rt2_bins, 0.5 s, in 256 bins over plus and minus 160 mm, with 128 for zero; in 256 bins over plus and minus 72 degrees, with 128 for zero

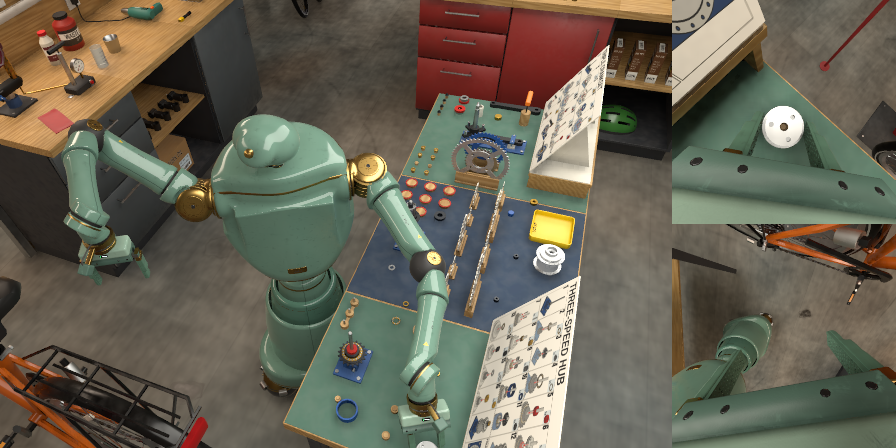R 306 -419 1140, 0 0 -100, 0 -100 0, 110. L 746 263 870, 50 1 -87, 1 -100 0, 54. Base. Camera 1167 89 2143, -68 3 -73, 13 99 -8

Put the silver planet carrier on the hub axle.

0 128 128 128 128 128 128 0 128 128 151 128 128 128 148 128 128 128
